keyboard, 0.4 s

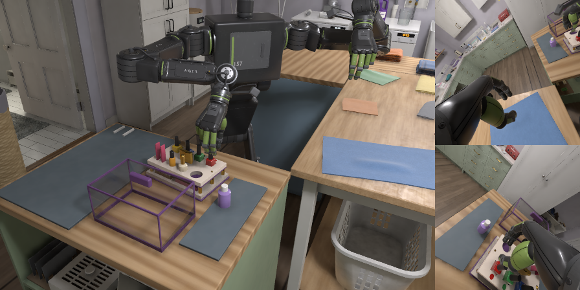R -2 552 937, 0 100 0, -44 -1 -90, 27, tips 15 26 124, 24 68 125, 6 68 125, -10 40 66, -21 39 59. L 447 373 1124, 0 100 -1, 17 1 99, 32, tips 15 -23 124, 24 -70 125, 7 -70 125, -10 -41 66, -21 -39 60. Base. Camera 698, 0 50 87, 100 -1 0

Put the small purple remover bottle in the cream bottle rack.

R> d20 f4 s64 q11 z6 thumb 0 -2 0 index 0 2 0 middle 0 3 0
